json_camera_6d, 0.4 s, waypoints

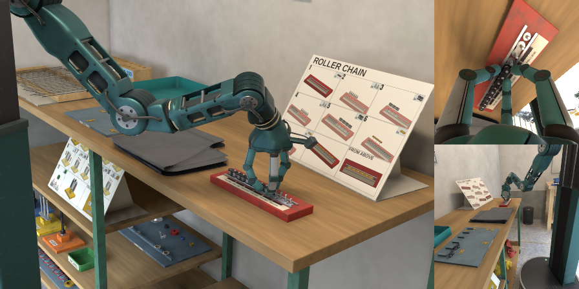R 115 96 1285, -3 94 33, -79 18 -59, 22, tips 0 -21 153, 16 9 153, -16 9 152. Base. Camera 551, 3 -94 -33
{"arm": {"position": [0.115, 0.096, 1.285], "rotation": [0.613, 0.275, -0.741, -0.790, 0.181, -0.587], "gripper": 0.022, "thumb": [0.000, -0.021, 0.153], "index": [0.016, 0.009, 0.153], "middle": [-0.016, 0.009, 0.152]}, "base": [0.000, 0.000, 0.000]}

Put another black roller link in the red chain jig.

{"arm": {"position": [0.115, 0.089, 1.283], "rotation": [0.615, 0.274, -0.739, -0.788, 0.181, -0.588], "gripper": 0.026, "thumb": [0.000, -0.022, 0.153], "index": [0.018, 0.010, 0.153], "middle": [-0.018, 0.010, 0.153]}, "base": [0.000, 0.000, 0.000]}
